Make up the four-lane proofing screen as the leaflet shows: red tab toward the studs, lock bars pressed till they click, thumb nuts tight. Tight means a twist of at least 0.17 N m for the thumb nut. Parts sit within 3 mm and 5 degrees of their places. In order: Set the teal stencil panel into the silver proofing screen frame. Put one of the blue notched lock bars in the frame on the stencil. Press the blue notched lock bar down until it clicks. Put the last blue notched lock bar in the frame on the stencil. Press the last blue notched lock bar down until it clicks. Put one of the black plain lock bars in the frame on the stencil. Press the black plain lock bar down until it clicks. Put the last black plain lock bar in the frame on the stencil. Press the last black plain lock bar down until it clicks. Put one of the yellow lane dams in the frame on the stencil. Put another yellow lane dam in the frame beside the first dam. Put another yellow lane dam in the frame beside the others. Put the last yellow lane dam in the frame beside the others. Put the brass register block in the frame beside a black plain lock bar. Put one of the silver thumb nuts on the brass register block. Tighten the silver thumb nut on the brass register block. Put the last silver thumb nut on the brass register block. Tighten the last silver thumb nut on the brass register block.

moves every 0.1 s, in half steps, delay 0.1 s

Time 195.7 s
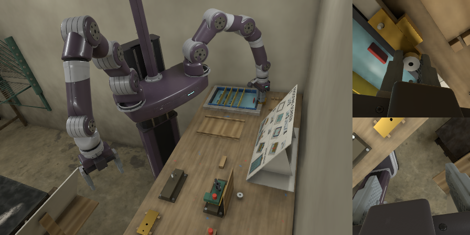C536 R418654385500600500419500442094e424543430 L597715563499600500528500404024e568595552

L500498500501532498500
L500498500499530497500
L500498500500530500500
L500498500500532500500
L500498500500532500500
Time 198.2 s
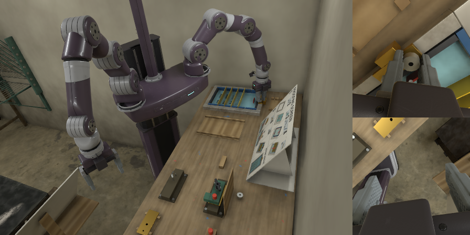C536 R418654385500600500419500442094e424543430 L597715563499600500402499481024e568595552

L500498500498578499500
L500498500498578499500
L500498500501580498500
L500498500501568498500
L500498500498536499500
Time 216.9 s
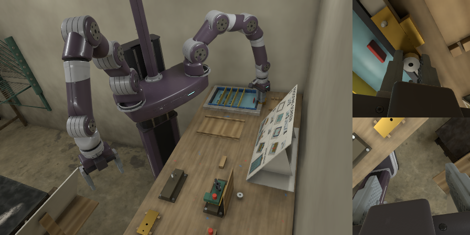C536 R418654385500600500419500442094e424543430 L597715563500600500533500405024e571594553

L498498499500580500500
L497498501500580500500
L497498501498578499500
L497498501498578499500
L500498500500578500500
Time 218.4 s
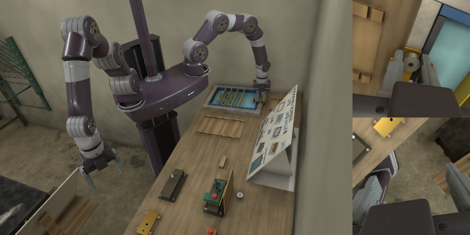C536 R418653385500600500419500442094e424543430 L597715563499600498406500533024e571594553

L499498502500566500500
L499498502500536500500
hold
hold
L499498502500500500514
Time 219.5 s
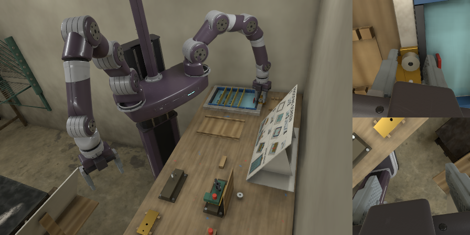C536 R418654385500600500419500442094e424543430 L597715563498600499425500566038e571594553

L498498499500398500500
L498500499500384500500
L498500499500380500500
L499498502500380500500
L499498502502382501500
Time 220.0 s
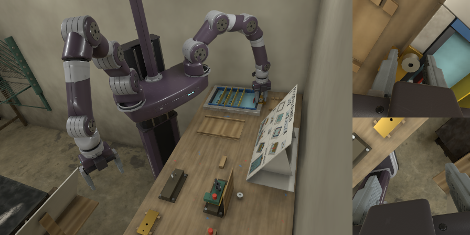C536 R418654385500600500419500442094e424543430 L597715562500600498401500484038e571594554

L500498500500382500500
L498498499500382500500
L497498501499382502500
L497500501499382502500
L499500502500382500500
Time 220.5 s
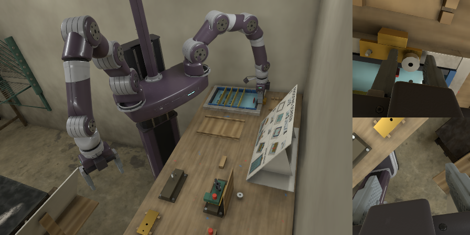C536 R418654385500600500419500442094e424543430 L597715563501600499471499404038e571594554

L500498500500382500500
L500498500500380500500
L497498501500400500500
L497498501500446500500
hold
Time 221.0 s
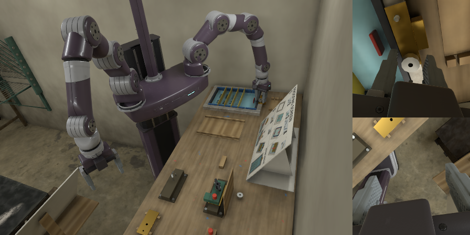C536 R418654385500600500419500442094e424543430 L597715563501600500570500429038e572593553

hold
hold
hold
L498498499500500500493
hold
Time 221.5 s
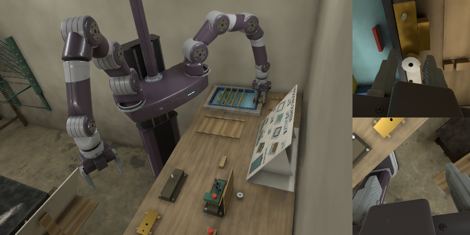C536 R418654385500600500419500442094e424543430 L597715563501600500575500434037e572593553

L499498502500500500493
hold
L499498502500500500493
hold
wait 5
L499498502500510500500
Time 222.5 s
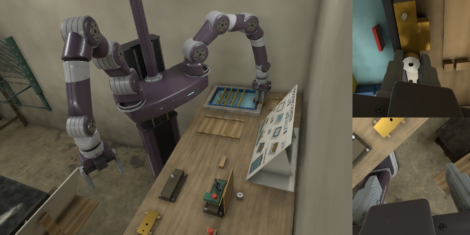C536 R418654385500600500419500442094e424543430 L597715563501600500575500434024e572593553

L500498500500536500500
L500498500500558500500
L500498500500564500500
L499498502500562500500
L499498502500542500500
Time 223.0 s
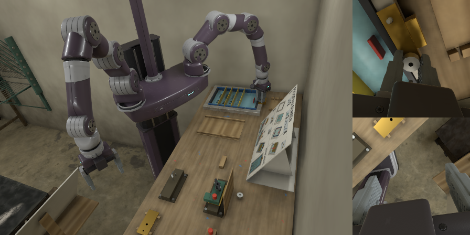C536 R418654385500600500419500442094e424543430 L597715563501600500546500411024e572593553

L499498502500518500500
hold
hold
L498498499499498497514
hold
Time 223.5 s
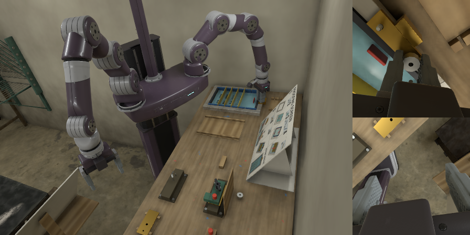C536 R418654385500600500419500442094e424543430 L597715563500600500528500404024e572593554

L497498501500500500500
L497500501
hold
hold
L498498499500500500493
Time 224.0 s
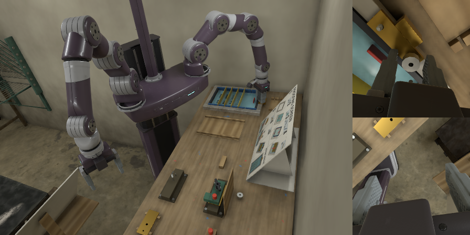C536 R418654385500600500419500442094e424543430 L597715563501600500528499404038e572593554

hold
L497498501500500500493
L499498502500500500493
L499498502500500500493
hold
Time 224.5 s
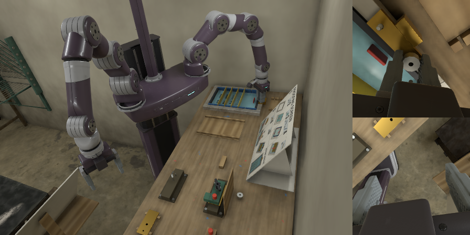C536 R418654385500600500419500442094e424543430 L597715563501600500528500404024e572593554

hold
L500498500500500500493
L500498500500500500504
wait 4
L499498502500504500500
L499498502500516500500
L500498500500526500500
L500498500500530500500
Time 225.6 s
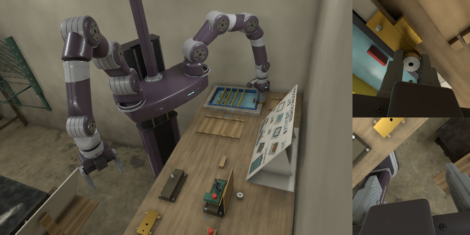C536 R418654385500600500419500442094e424543430 L597715563501600500523499403024e572593554

L500498500501532498500
L497498501501532498500
L497498501500530500500
L497498501500530500500
L497498501500530500500
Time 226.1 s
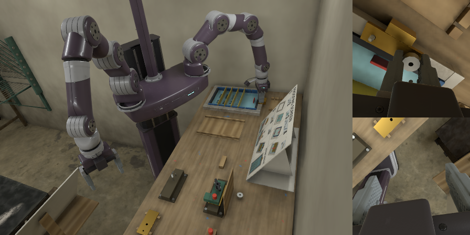C536 R418654385500600500419500442094e424543430 L597715563501600500494500400024e572593554

L497498501500530500500
L498498499500530500500
L498498499500530500500
L497498501500530500500
L497498501500530500500
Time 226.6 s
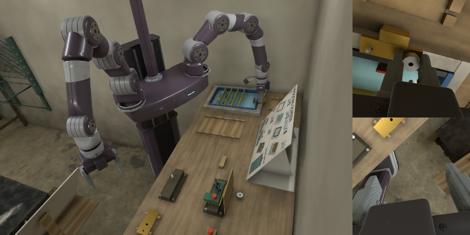C536 R418653385500600500419500442094e424543430 L597715563501600499466500406024e572593554

L497498501500530500500
L498498499501530498500
L498498499501530498500
L500498500502532501500
L499498502502526501500
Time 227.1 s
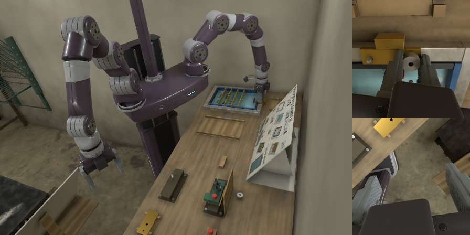C536 R418653385500600500419500442094e424543430 L597715563501600499441500420024e571593554

L500498500500514500500
hold
hold
hold
L500498500500510500500
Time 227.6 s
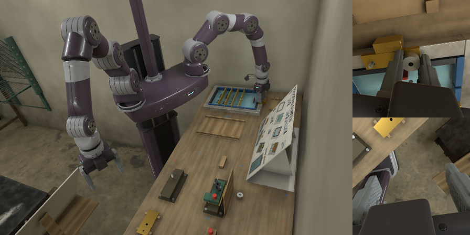C536 R418654385500600500419500442094e424543430 L597715563501600500431500428024e572594553

L500498500501538498500
L500498500501560498500
L500498500500568500500
L500498500500570500500
L499498502501570498500
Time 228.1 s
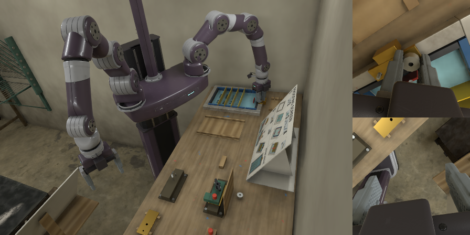C536 R418654385500600500419500442094e424543430 L597715563501600500406500465024e572594553

L499498502501570498500
L500498500501570498500
L500498500501570498500
L500498500501570498500
L497498501500568500500
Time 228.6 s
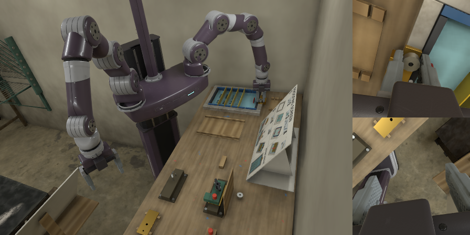C536 R418654385500600500419500442094e424543430 L597715563501600500405501531024e571594553

L497498501500546500500
hold
hold
L497498501500500500515
L497498501500500500514
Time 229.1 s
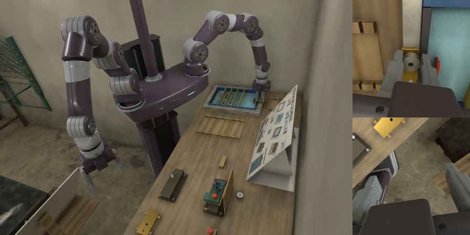C536 R418654385500600500419500442094e424543430 L597715563501600500417501555026e571594553

hold
hold
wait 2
L500498500500482500500
L500498500500436500500
L498498499498398499500
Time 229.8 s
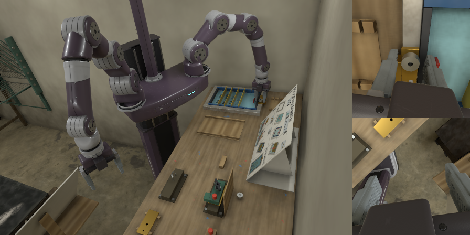C536 R418654385500600500419500442094e424543430 L597715563501600500414501551038e571594553

L497498501498384499500
L499498502499382502500
L500500500499380502500
L500500500498382499500
L498498499498382499500
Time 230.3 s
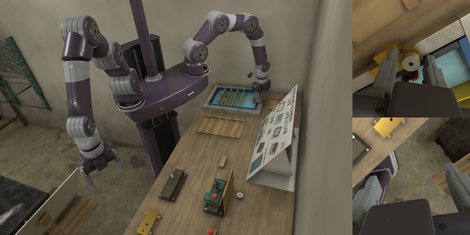C536 R418654385500600500419500442094e424543430 L597715563501600500413500450038e572594554

L497498501499382502500
L497498501499382502500
L500498500498380499500
L500498500498382499500
L500498500497382501500
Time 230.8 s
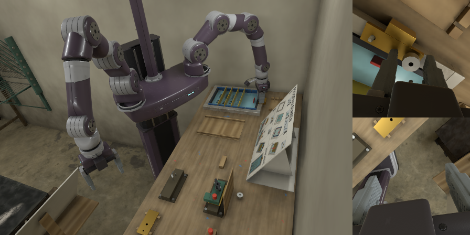C536 R418654385500600500419500442094e424543430 L597715563501600500508500400038e572593554

L499498502497382501500
L497498501500400500500
L496498500500446500500
L498498499
hold
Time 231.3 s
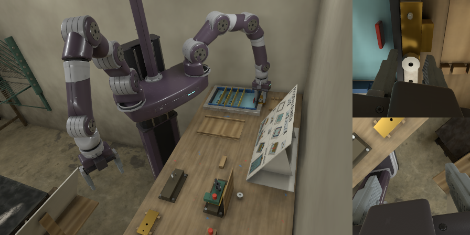C536 R418654385500600500419500442094e424543430 L597715563501600500583499445038e572593554

hold
hold
L497498501500500500493
hold
L498500499500500500493
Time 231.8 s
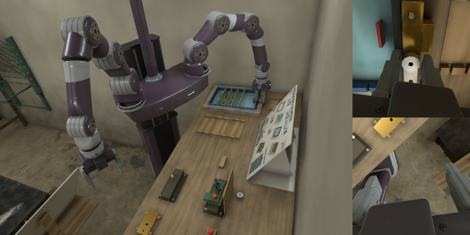C536 R418654385500600500419500442094e424543430 L597715563501600500583499445031e572593554

L500500500
L500498500500500500493
hold
hold
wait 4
L499498502500512500500
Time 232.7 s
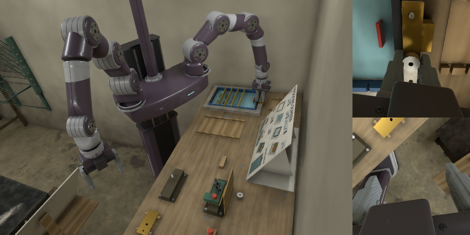C536 R418654385500600500419500442094e424543430 L597715563501600500583499445024e572593554

L499498502500544500500
L499498502501568498500
L497498501501576498500
L498498499500578500500
L498498499500580500500
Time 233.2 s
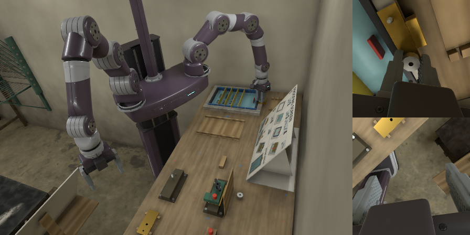C536 R418654385500600500419500442094e424543430 L597715563502600500546499411024e572593554

L499498502501580498500
L499498502501578498500
L499498502502578501500
L500498500502578501500
L500498500501578498500
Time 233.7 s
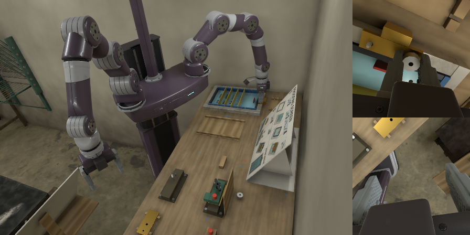C536 R418654385500600500419500442094e424543430 L597715563501600499473499404024e572593554

L500498500501578498500
L497498501501578498500
L497498501501580498500
L497498501503580499500
L497498501503578499500
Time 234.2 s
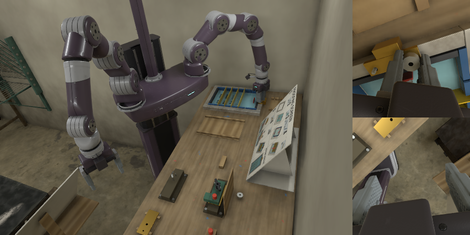C536 R418654385500600500419500442094e424543430 L597715563501600499414500448024e572593554

L498498499501578498500
L500498500500578500500
L499498502500578500500
L499498502501578498500
L499498502501578498500
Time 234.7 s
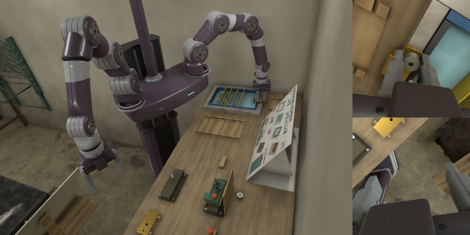C536 R418654385500600500419500442094e424543430 L597715563500600499402500520024e572594554

L498498499501566498500
L498498499500536500500
hold
hold
L498498499500500500514
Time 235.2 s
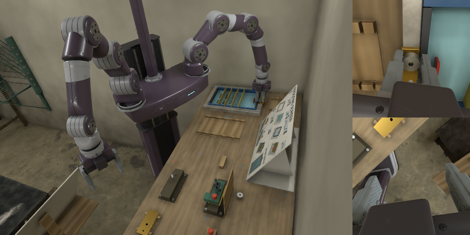C536 R418653386500600500419500442094e424543430 L597715563500600499416501555024e572594553

hold
hold
hold
hold
L499498502500482500500
L499498502500436500500
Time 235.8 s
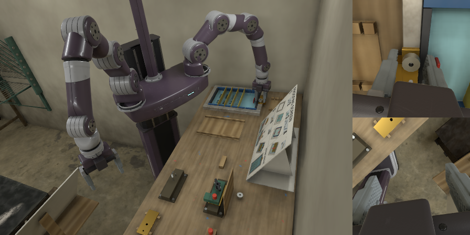C536 R418654385500600500419500442094e424543430 L597715562500600499417501555038e572594553

L497498501500396500500
L497498501498382499500
L500498500498382499500
L498500499497382501500
L498500499499382502500
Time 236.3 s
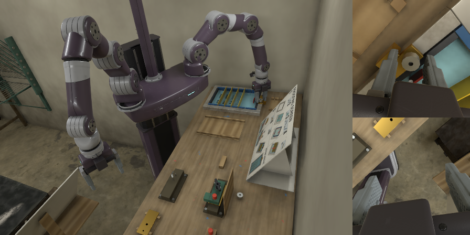C536 R418654385500600500419500442094e424543430 L597715563501600499405501470038e572593554

L497498501499382502500
L499498502498382499500
L500498500498382499500
L500498500497382501500
L499498502499382502500
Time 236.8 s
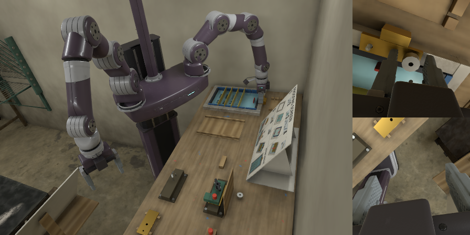C536 R418654385500600500419500442094e424543430 L597715563502600499485500401038e572593554

L497498501499382502500
L498498499498382499500
L498498499498400499500
L497498501500446500500
L499500502500484500500
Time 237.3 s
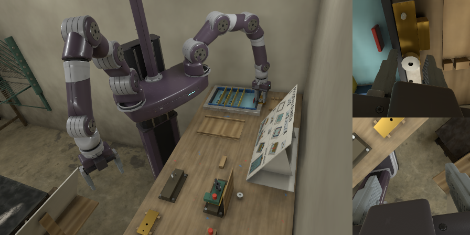C536 R418654385500600500419500442094e424543430 L597715562502600500579499439038e573593554

hold
hold
hold
L498498499500500500493
hold
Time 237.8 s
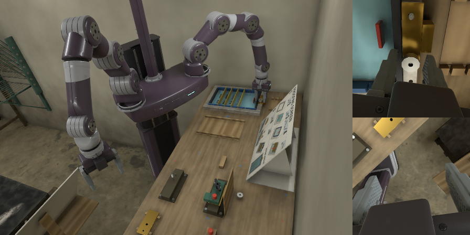C536 R418654385500600500419500442094e424543430 L597715563502600500584499445038e573593554

L497498501500500500493
hold
L499498502500500500493
hold
hold
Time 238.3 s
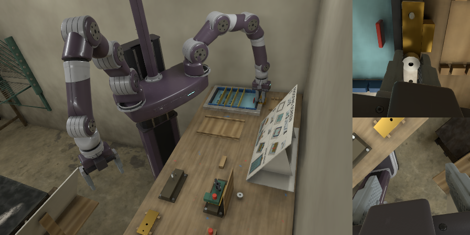C536 R418654385500600500419500442094e424543430 L597715563501600500584499445024e573593554

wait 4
L499498502500512500500
L500498500500544500500
L498498499501570498500
L497498501501578498500
L497498501500578500500
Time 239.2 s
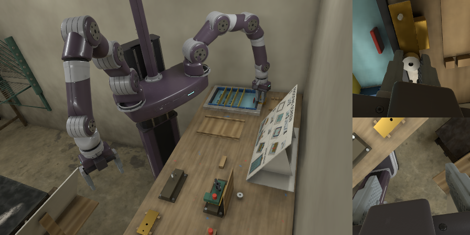C536 R418654385500600500419500442094e424543430 L597715563502600500564499423024e573593554

L497498501500578500500
L498498499501578498500
L500498500503578499500
L498498499502580501500
L500498500500580500504
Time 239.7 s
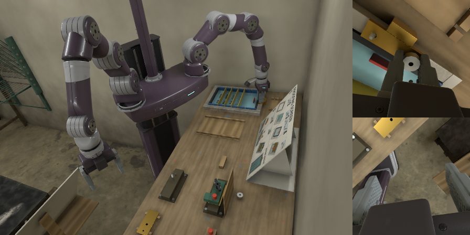C536 R418654385500600500419500442094e424543430 L597715563502600500495500400023e572593554

L499498502500580500500
L497498501501578498500
L498498499500476500504
hold
hold
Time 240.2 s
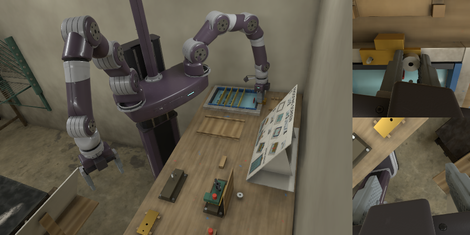C536 R418654385500600500419500442094e424543430 L597715562501600499453500412024e572593554

L497498501500500500504
hold
L498498499500500500515
hold
hold
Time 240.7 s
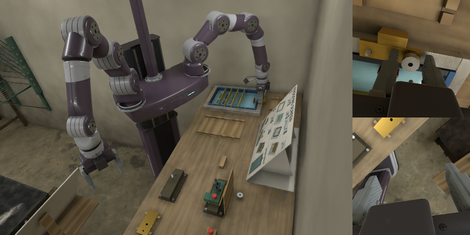C536 R418654385500600500419500442094e424543430 L597715562501600499462500407038e572593554

L499498502
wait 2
L498498499500496500500
L497498501500462500500
L499498502500420500500
L499500502498396499500
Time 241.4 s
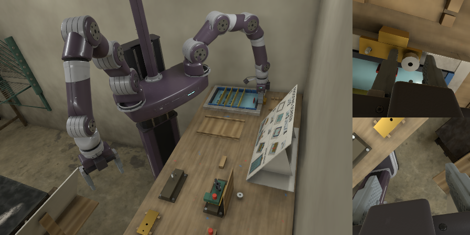C536 R418654385500600500419500442094e424543430 L597715562501600499473500404038e572593554

L498500499498390499500
L497498501497392501500
L497498501499426502500
L500498500500470500500
hold
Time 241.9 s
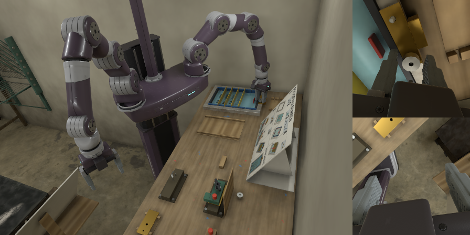C536 R418654385500600500419500442094e424543430 L597715563501600500560499420038e573593554

hold
L497498501
hold
hold
L499498502500502500493
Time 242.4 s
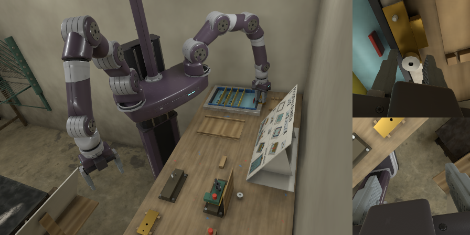C536 R418654385500600500419500442094e424543430 L597715562502600500561499421038e573593554

hold
L500500500500500500493
L498500499
L498498499500500500493
hold
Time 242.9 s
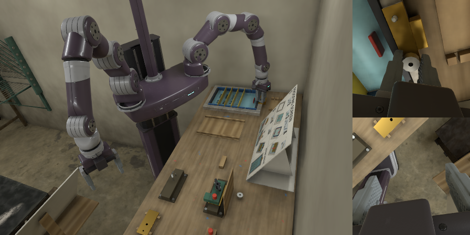C536 R418654385500600500419500442094e424543430 L597715563501600500561499421024e573593554

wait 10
L497498501500502500500
L497498501500512500500
L497498501500520500500
L499498502500522500500
L499498502500520500500
